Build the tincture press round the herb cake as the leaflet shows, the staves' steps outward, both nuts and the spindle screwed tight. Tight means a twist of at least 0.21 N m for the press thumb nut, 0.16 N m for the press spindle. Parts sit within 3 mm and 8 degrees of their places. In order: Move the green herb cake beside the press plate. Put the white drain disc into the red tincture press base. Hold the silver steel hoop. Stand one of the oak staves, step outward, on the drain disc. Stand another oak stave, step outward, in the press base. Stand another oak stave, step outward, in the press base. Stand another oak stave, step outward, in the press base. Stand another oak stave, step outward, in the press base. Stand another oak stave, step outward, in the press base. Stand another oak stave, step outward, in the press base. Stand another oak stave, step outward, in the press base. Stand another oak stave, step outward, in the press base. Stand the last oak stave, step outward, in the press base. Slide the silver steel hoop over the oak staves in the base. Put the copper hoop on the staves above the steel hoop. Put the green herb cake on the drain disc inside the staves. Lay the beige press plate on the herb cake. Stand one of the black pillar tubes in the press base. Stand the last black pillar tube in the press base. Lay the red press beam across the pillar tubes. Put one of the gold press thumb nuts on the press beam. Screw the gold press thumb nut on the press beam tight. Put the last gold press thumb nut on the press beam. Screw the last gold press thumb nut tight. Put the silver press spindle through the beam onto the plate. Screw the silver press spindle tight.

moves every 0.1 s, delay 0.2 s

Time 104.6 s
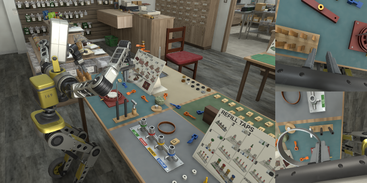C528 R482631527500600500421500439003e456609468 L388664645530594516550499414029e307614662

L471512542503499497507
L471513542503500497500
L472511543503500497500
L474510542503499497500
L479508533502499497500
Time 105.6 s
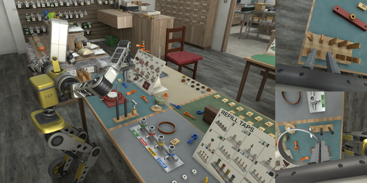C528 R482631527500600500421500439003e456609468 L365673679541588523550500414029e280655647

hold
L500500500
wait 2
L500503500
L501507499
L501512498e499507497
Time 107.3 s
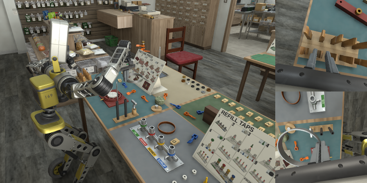C528 R482631527500600500421500439003e456610468 L366683679540588523551500414023e278657644

hold
hold
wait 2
L500497501
L500492501
L500487500
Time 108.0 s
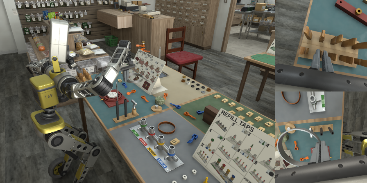C528 R482631527500600500421500439003e456610468 L366683679540588523551500414008e278657645

L500483499
L500477500
L499471500
L500466500
L500464499
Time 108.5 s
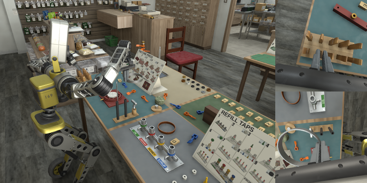C528 R482631527500600500421500439003e456610468 L366674679541588524551500414008e280655647

L501470500
L501479500
L501490501
L500497500
hold
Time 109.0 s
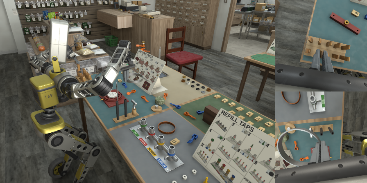C528 R482631527500600500421500439003e456610468 L366659679540588523551500414008e283648652

hold
L506495491
L514490481
L522489472
L528490466
L530494462
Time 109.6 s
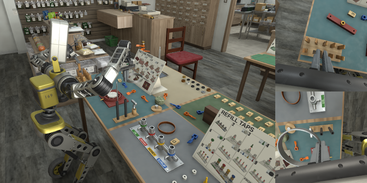C528 R482631527500600500421500439003e456610468 L370656674540588524551500414008e285645654

L530498459e522466512
L530500458
L531500458
L532502457
L532503457e543455503
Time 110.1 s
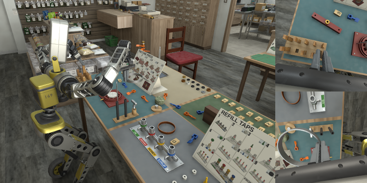C528 R482631527500600500421500439003e456609468 L386654653540588524551500414008e296628660

L532503457
L532503458
L534507460e557464490
L536510462
L535512463
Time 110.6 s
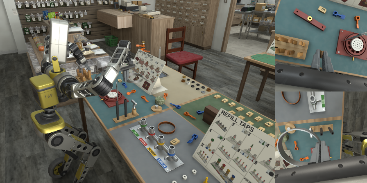C528 R482631527500600500421500439003e456609468 L403656630540588524551500414008e320605662

L534512463e558481478
L536512463
L539512464
L539512468e550497471
L538512474
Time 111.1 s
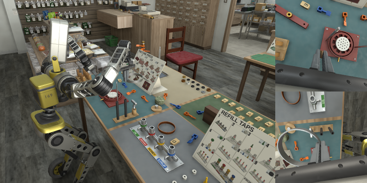C528 R482631527500600500421500439003e456609468 L421662611540589524551500414008e352592652

L537511489
L537511504
L534513512
L527516512
L515515508
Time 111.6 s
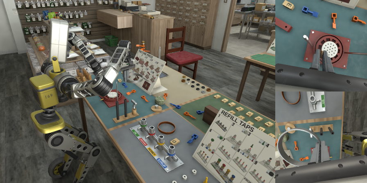C528 R482631527500600500421500439003e456609468 L441669604540589523551500414008e373595642

L505513503
L500507501
hold
hold
L500503500
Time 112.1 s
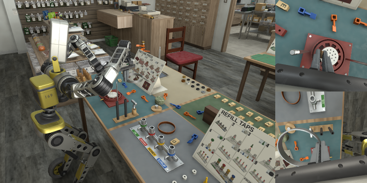C528 R482631527500600500421500439003e456609468 L446675606540588523551500414008e378600642

L499505500501500500500
L499506500
L499505500
hold
hold
L500500500
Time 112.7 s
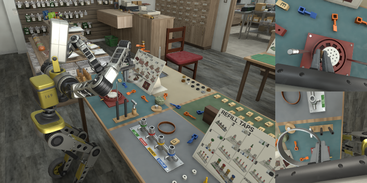C528 R482631527500600500421500439003e456609468 L446677606540588524551500414008e378600642

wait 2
L500501500
L500502500
L500503500
L500504500
L499504500
L499506500
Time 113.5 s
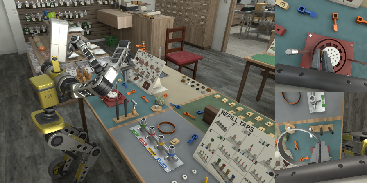C528 R482631527500600500421500439003e456609468 L446678606541588524551500414008e379601642

hold
L499507501
hold
hold
L500505500
L500503500
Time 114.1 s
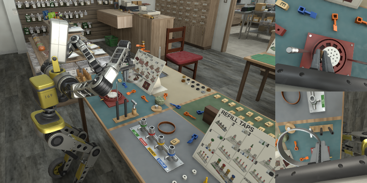C528 R482631527500600500421500439003e456609468 L445678606542587525551500414008e379601642

L500502500
R500499500 L499500500e499497499
hold
hold
hold
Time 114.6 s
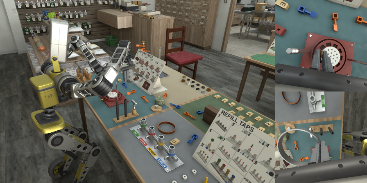C528 R482631527500600500421500439003e456609468 L445678606541588524551500414008e379600641

hold
L500500499
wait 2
L500501500
L500502500
L500503499
